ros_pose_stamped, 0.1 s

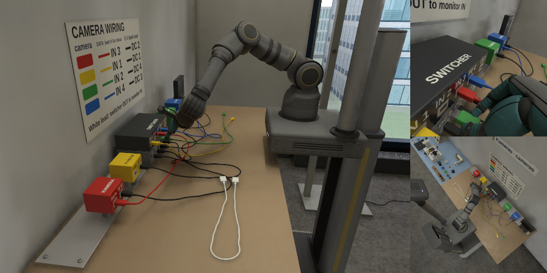R 530 183 90, 52 1 -86, 5 -100 2, 4, tips 14 28 105, 13 52 105, 5 38 52. Base. Camera 272 1054 495, 13 -90 -41, -99 -14 1
pose: {position: {x: 0.5299, y: 0.1829, z: 0.0903}, orientation: {x: 0.963, y: 0.029, z: 0.269, w: 0.002}}
gripper: {position: 0.0041}
thumb: {thumb_x: 0.0145, thumb_y: 0.0282, thumb_z: 0.1047}
index: {index_x: 0.0131, index_y: 0.0516, index_z: 0.1049}
middle: {middle_x: 0.0055, middle_y: 0.0381, middle_z: 0.0521}
base: {forward: 0.0000, left: 0.0000, turn_left: 0.000}

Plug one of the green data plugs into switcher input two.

pose: {position: {x: 0.5360, y: 0.1829, z: 0.0897}, orientation: {x: 0.963, y: 0.033, z: 0.269, w: 0.002}}
gripper: {position: 0.0000}
thumb: {thumb_x: 0.0156, thumb_y: 0.0393, thumb_z: 0.1015}
index: {index_x: 0.0148, index_y: 0.0409, index_z: 0.1013}
middle: {middle_x: 0.0055, middle_y: 0.0381, middle_z: 0.0520}
base: {forward: 0.0002, left: 0.0001, turn_left: 0.000}
